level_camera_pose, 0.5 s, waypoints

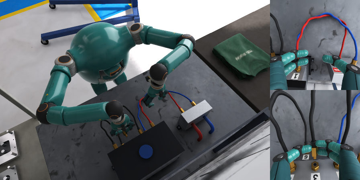R -100 883 294, 6 100 -4, 86 -3 51, 9, tips 0 -16 130, 12 9 130, -12 12 130. L 63 830 428, -1 100 -6, 87 3 50, 33, tips 0 26 130, 12 -24 130, -12 -24 131. Base. Camera 998, -4 86 52, 100 5 0
R475721324506600496586497551009t500500500i500500500m500500500 L516708357499600494587503550033t500500500i500500500m500500500 B500500500

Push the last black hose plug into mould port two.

R476721321506600496586496551000t500515492i500487492m500486492 L516707358499600495587503550033
